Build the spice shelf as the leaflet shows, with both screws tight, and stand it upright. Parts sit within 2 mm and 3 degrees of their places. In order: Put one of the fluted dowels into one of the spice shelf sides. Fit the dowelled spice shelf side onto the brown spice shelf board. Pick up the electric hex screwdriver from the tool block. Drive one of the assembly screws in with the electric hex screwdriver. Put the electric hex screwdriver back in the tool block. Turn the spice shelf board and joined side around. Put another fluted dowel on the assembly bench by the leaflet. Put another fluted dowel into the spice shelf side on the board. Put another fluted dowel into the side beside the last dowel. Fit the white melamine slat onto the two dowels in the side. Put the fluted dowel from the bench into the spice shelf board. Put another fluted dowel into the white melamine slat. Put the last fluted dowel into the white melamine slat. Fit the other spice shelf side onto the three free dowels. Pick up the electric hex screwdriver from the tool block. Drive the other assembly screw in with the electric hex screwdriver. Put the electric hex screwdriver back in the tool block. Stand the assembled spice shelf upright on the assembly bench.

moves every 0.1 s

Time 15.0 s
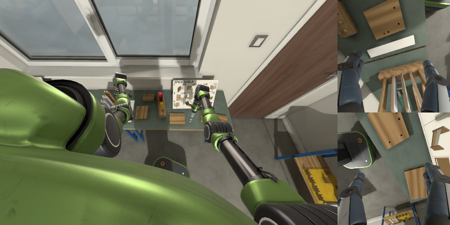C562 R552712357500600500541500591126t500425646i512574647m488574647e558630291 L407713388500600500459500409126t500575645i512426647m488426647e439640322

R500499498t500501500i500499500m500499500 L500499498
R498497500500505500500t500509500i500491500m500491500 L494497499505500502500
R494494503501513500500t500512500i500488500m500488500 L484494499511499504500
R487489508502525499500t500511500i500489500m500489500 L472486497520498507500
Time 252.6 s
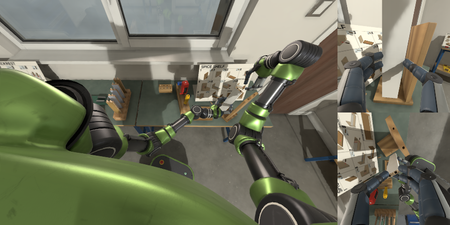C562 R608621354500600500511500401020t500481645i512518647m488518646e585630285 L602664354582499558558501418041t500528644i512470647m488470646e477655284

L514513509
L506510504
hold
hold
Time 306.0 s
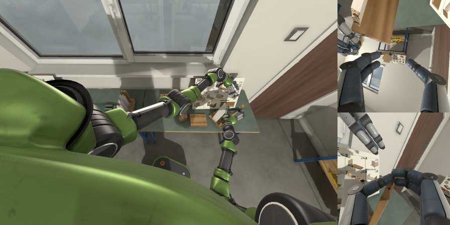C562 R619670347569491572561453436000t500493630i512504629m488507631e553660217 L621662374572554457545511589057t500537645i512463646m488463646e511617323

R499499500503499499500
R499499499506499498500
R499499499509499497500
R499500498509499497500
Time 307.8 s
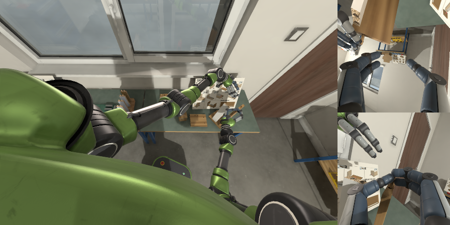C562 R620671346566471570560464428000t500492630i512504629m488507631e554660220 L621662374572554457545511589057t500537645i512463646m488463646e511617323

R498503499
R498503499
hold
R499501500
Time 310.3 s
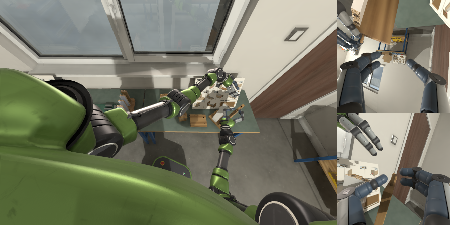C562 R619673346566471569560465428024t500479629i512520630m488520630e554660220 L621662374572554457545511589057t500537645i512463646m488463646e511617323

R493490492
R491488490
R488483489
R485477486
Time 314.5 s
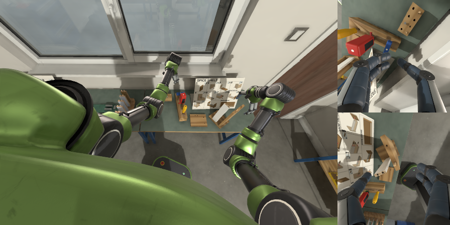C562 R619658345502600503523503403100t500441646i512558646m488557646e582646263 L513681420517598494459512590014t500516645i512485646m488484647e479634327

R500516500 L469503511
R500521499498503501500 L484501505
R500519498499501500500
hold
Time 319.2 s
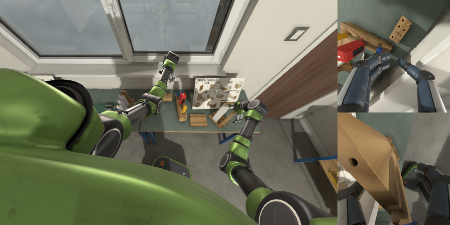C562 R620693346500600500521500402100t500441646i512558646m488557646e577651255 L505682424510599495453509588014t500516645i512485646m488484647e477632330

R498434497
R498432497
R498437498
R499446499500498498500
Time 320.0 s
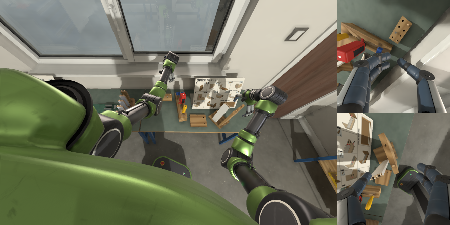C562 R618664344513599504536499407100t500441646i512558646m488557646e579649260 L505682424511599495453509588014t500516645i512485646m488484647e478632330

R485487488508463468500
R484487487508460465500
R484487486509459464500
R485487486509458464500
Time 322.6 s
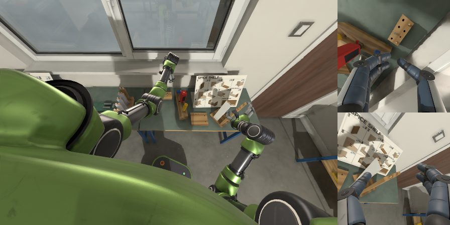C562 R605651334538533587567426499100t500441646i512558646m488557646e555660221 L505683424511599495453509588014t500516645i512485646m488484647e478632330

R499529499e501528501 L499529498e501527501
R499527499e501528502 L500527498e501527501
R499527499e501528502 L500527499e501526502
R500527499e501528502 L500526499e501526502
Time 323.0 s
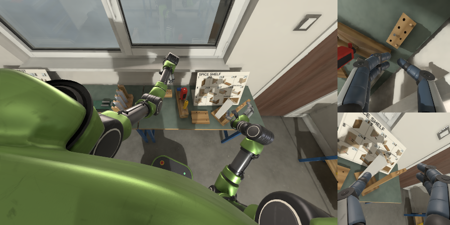C562 R605651334538532587567426499100t500441646i512558646m488557646e555660221 L505684424511599495453509588014t500516645i512485646m488484647e478632330

R500527499e501528502 L500527499e501526502
R500527499e501528502 L499526499e501526502
R500526499e501528502 L499526499e501526501
R500526499e501528502 L499526499e501526502
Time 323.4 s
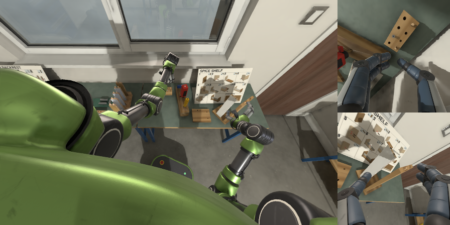C562 R605651334538532587567426499100t500441646i512558646m488557646e555660221 L505684424511599495453509588014t500516645i512485646m488484647e478632330

R500523499e502528503 L500523499e501526502
R499517499e503525505 L500517499e501523502
hold
hold
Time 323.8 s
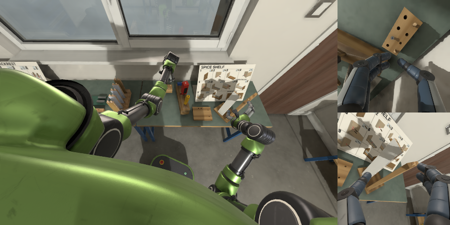C562 R605650334538532587567426499100t500441646i512558646m488557646e555660221 L505682424511599495453510588014t500516645i512485646m488484647e478632330

hold
hold
L499510498
L499521497500499501500
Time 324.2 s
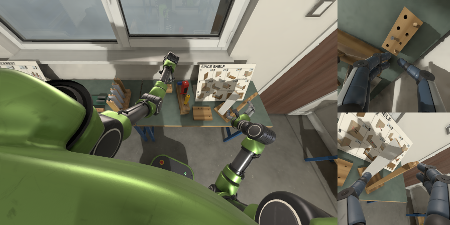C562 R605649334538532587567426499100t500441646i512558646m488557646e555660222 L505683424511599495453509588014t500516645i512485646m488484647e478632331

L499529497
R500500499 L499531498
L500522499
L500512499
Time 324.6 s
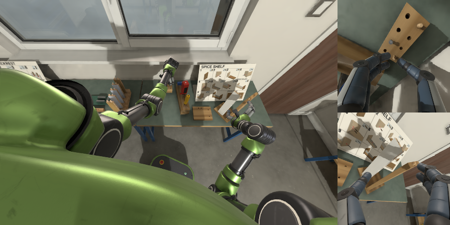C562 R605649334538532587567426499100t500441646i512558646m488557646e555660222 L505692424510599495452509587014t500516645i512485646m488484647e478632330

hold
hold
hold
hold
L499505497501500499500
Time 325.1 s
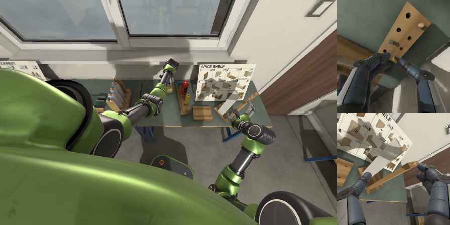C562 R605650334538532587567426499100t500441646i512558646m488557646e555660222 L505693424510599495452509588014t500516645i512485646m488484647e478632330

L499509496
L499513496
L500513498
L500510498
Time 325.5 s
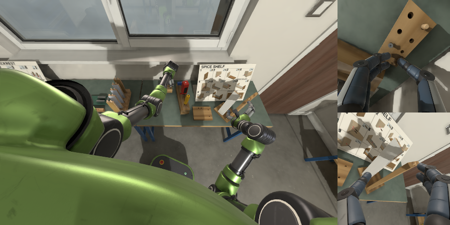C562 R605649334538532587567426499100t500441646i512558646m488557646e555660222 L505697423511599496453509588014t500516645i512485646m488484647e478633329

hold
hold
Lt500502501
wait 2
L500499499
L500496499t500503501
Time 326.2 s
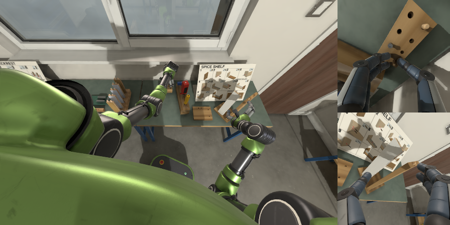C562 R605650334538532587567426499100t500441646i512558646m488557646e555660222 L505697423510599496453508588014t500516645i512485646m488484647e478633329

L500498500
L499501500
Lt500500501
L499502499
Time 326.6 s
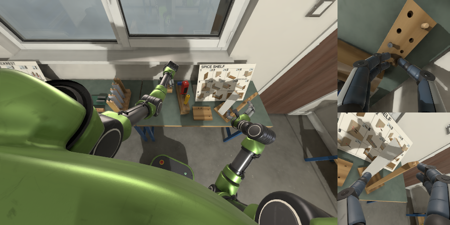C562 R605649334538532587567426499100t500441646i512558646m488557646e555660222 L505697424511599496453509588015t500517646i512485646m488484647e478633329

hold
Lt500501500
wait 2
Lt500495500i500504500m500505500
Lt500496500
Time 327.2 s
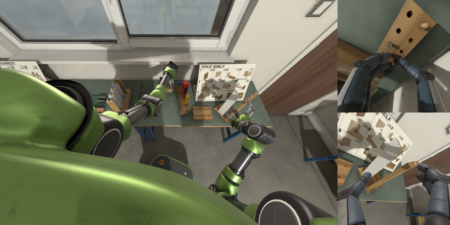C562 R605650334538532587567426499100t500441646i512558646m488557646e555660222 L505697424510599496453508588012t500515645i512486646m488486647e478633330

Lt500495500m500505500
Lt500495500i500504500m500506500
Li500504500m500505500
Lt500498501i500504501m500506500
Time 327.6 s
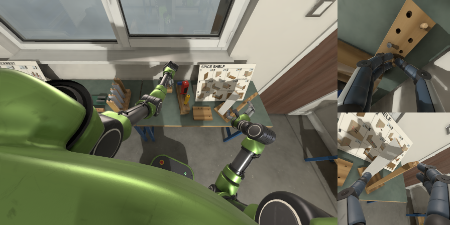C562 R605650334538532587567426499100t500441646i512558646m488557646e555660222 L505697424510599496453508588003t500511646i512491646m488491647e478633330

Lt500501500i500504500m500501499
Li500505500m500500499
Lt500496498i500501499m500504498
Lt500492497i500503498m500507498
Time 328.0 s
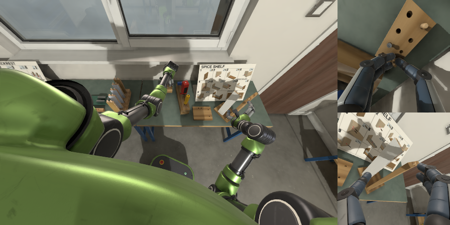C562 R605650334538532587567426499100t500441646i512558646m488557646e555660222 L505697424510599496453508588001t500511645i512495646m488492647e478633330

hold
hold
Lm500507497
Lt500496499m500508497
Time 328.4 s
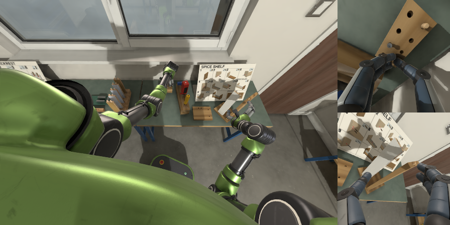C562 R605650334538532587567426499100t500441646i512558646m488557646e555660222 L505697424511599496453509588000t500508645i512496645m488492647e478633330

hold
L500499499
L500498499
L500496499
L500495498t500497499i500499500m500507497
L500493498t500498500i500498501m500506498
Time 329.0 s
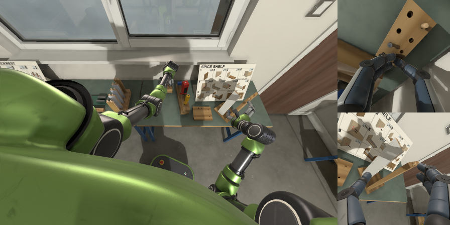C562 R605650334538532587567426499100t500441646i512558646m488557646e555660222 L505696423511599496453509588000t500509645i512496645m488492647e478633329

L500492498m500505498
L500490499t500498499
L499487499
L499484499
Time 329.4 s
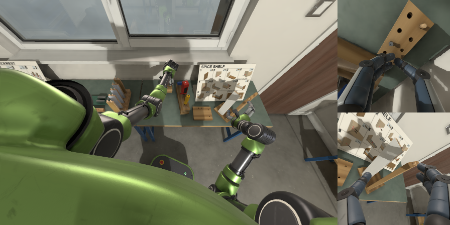C562 R605649334538532587567426499100t500441646i512558646m488557646e555660222 L505694423511599496453509588000t500509646i512494646m488492647e478633329

L499482499
L499485499
hold
hold
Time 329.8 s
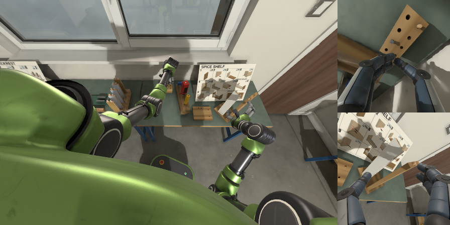C562 R605650334538532587567426499100t500441646i512558646m488557646e555660222 L505689423511599496452509588000t500509645i512494646m488492647e478633329

hold
hold
L499487497499501499500
L499475495499501498500
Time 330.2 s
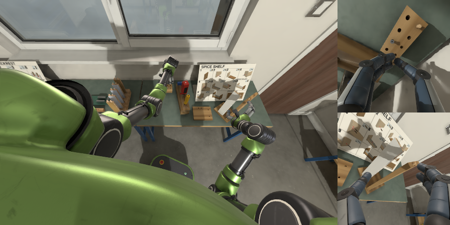C562 R605650334538532587567426499100t500441646i512558646m488557646e555660222 L505687423511599495453509588000t500509645i512494646m488492647e477633329

L502461496498502497500
L508454498498502496500
L520443502498503495500
L533436504498505494500
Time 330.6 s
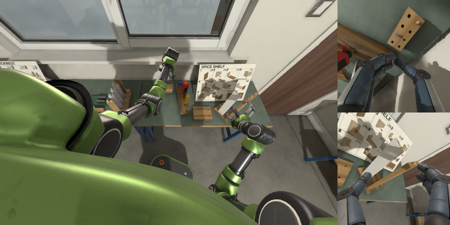C562 R605649334538532587567426499100t500441646i512558646m488557646e555660222 L509673423515599493456513589000t500509645i512494646m488492647e478632331

L544435504499506493500
L552439501500507493500
L557449494501509494500
L562458486503511495500
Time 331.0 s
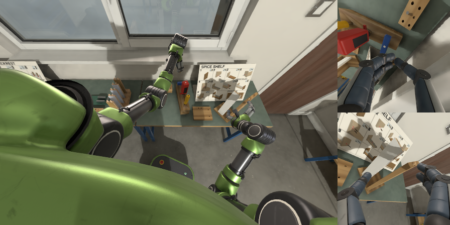C562 R605650334538532587567426499100t500441646i512558646m488557646e555660222 L525654423521597492464516592000t500509645i512494646m488492647e484623336

L565468474506513496500
L568476462508515497500
L567481449510517498500
L563483439511520500500
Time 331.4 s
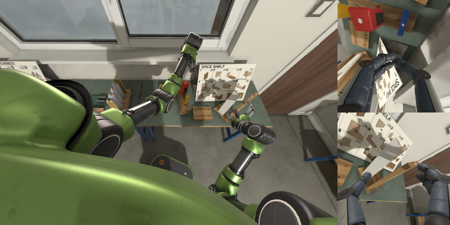C562 R605650334538532587567426499100t500441646i512558646m488557646e555660222 L546646411523597497480508598000t500509645i512494646m488492647e493624330

L557480431511522502500
L552476427510523504500
L549471426508524505500
L548468427506524507500t500496498i500500499m500506497
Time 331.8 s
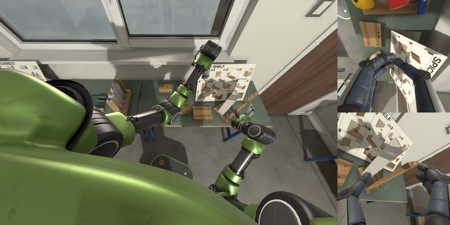C562 R605650334538532587567426499100t500441646i512558646m488557646e555660222 L563639389519598502505497600000t500509645i512494646m488492647e500631318

L549465430503525508500i500501499m500507497
L553464432500525508500t500495498
L560466437497525508500i500502500m500508497
L565472443494524508500t500497499i500500501m500506497
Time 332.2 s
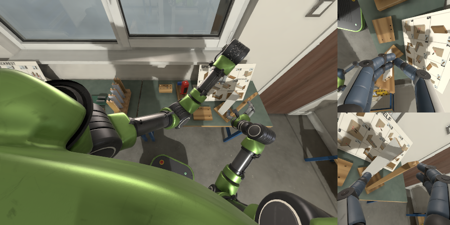C562 R605650334538532587567426499100t500441646i512558646m488557646e555660222 L580628368510600499532498595000t500509645i512496645m488492647e512627311

L565479454493521507500t500499500i500499501m500505498
L561487465493518506500
L554494478494514504500t500498499i500499500
L547501488495510502500t500496499m500506498
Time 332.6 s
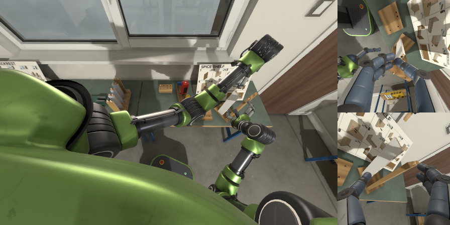C562 R605650334538532587567426499100t500441646i512558646m488557646e555660222 L599624357501600491550507586000t500510645i512495646m488492647e524613309

L535509495496507501500t500495498i500501499
L524516499m500507497
L512522501t500495498i500502499
L505524501m500508497
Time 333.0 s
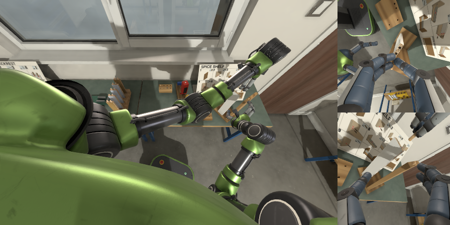C562 R605650334538532587567426499100t500441646i512558646m488557646e555660222 L607630356500599488554511584000t500509645i512496645m488492647e529606309

L501518500t500497499i500499500m500506497
L499510500500500499500t500499500i500498501m500505498
hold
Lt500498499
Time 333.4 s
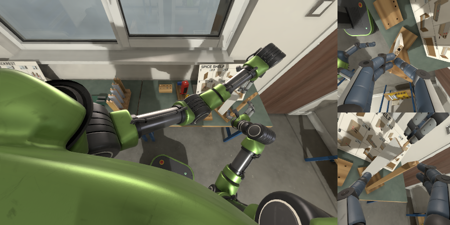C562 R605650334538532587567426499100t500441646i512558646m488557646e555660222 L607633356500599487554510583000t500510646i512494646m488492647e528608309

hold
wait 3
L498499500
hold
hold
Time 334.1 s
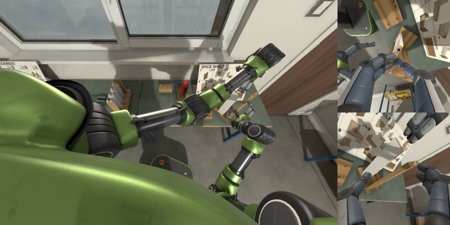C562 R605650334538532587567426499100t500441646i512558646m488557646e555660222 L607633356500599487554510584000t500510645i512494646m488492647e528608309

L497500500503500501500
L497500499505500501500
L498502498507500502500
L499502497507500502500
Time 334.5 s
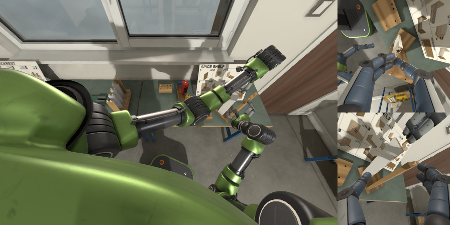C562 R605650334538532587567426499100t500441646i512558646m488557646e555660222 L607634356499600492554507584000t500510645i512494646m488492647e528609308

hold
hold
hold
hold
L498501499
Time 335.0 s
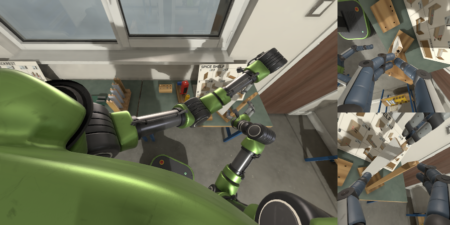C562 R605650334538532587567426499100t500441646i512558646m488557646e555660222 L607634356498600496554505584000t500510645i512494646m488492647e528610306

L498502499
L498503499
L499503499
L499504499
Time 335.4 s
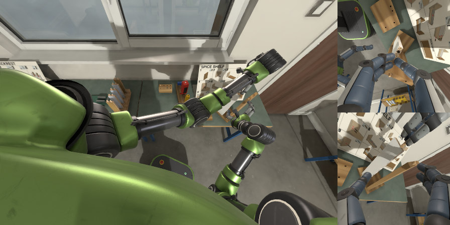C562 R605650334538532587567426499100t500441646i512558646m488557646e555660222 L607635356498600496554505584000t500510645i512494646m488492647e528611306

L499504499
hold
hold
Lt500497499
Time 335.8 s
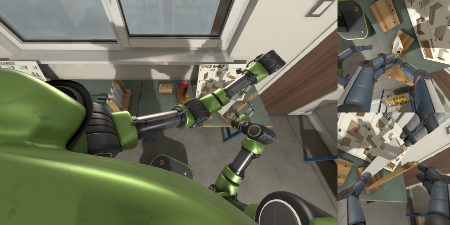C562 R605650334538532587567426499100t500441646i512558646m488557646e555660222 L607636356498600496554505584000t500510645i512494646m488492647e528611306

Lt500496499i500501500m500506498
Lt500495498i500501499
Li500502499m500507497
Lt500496498m500505498
Lt500499499i500500501m500502499
Lt500501500i500498501m500499500
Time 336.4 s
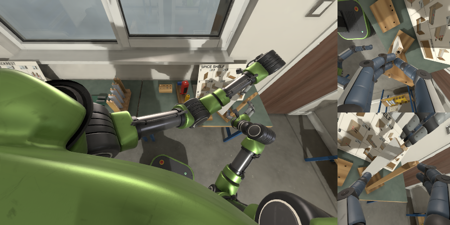C562 R605650334538532587567426499100t500441646i512558646m488557646e555660222 L607636356498600496554505584000t500509645i512495645m488492647e528611306

Lt500503501i500496501m500498500
Lt500504501i500495500m500497500
Lt500505500i500494500m500496500
Lt500512500i500487501m500488500
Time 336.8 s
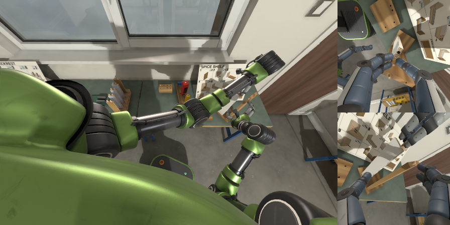C562 R605650334538532587567426499100t500441646i512558646m488557646e555660222 L607637356498600495554505584007t500514645i512490646m488488647e528611306

Lt500519500i500480501m500481500
Lt500525500i500474501m500475500
Lt500527500i500471500m500472500
Lt500528500i500470500m500471500
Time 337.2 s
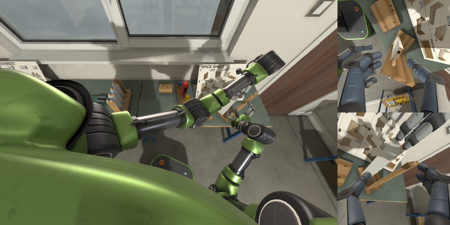C562 R605650334538532587567426499100t500441646i512558646m488557646e555660222 L607637356498600496554505584062t500541646i512462647m488461647e528611306

Lt500522499i500475499m500476499
Lt500514499m500485499
hold
Lt500502500
Li500499500
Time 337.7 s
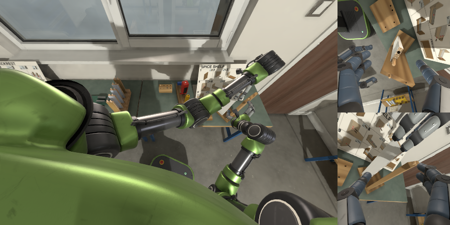C562 R605650334538532587567426499100t500441646i512558646m488557646e555660222 L607637356498600496554505584100t500559645i512442646m488442647e528611306

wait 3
L501497498503500499500
L504495497505500498500
L504495497
hold
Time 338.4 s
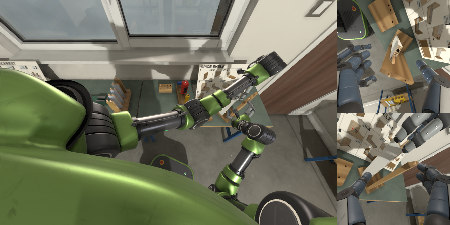C562 R605650334538532587567426499100t500441646i512558646m488557646e555660222 L608636355499600499554501584100t500559645i512442646m488442647e528612305

hold
hold
hold
L499510499
L499522499
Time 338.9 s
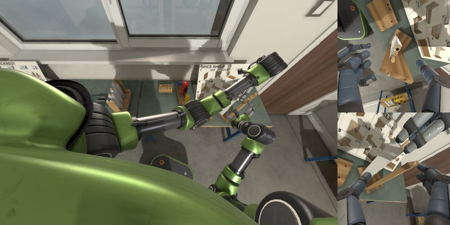C562 R605650334538532587567426499100t500441646i512558646m488557646e555660222 L609636355500600500554500584100t500559645i512442646m488442647e528612304

L498537499
L497545500
L497549500
L497549500
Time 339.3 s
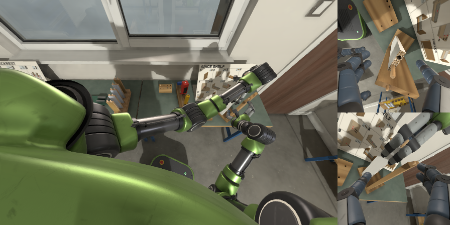C562 R605650334538532587567426499100t500441646i512558646m488557646e555660222 L608649355499600500554501584100t500559645i512442646m488442647e525617303

L498540500
L497531499
L498521499
L498517499
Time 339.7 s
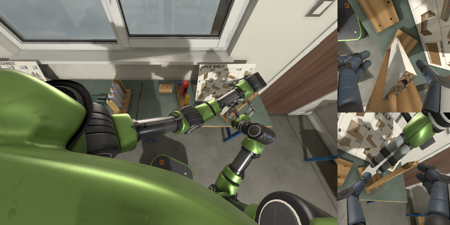C562 R605650334538532587567426499100t500441646i512558646m488557646e555660222 L608660356500600500554500584100t500559645i512442646m488442647e523620302

L497518498
L497520498
L496523498
L496526497
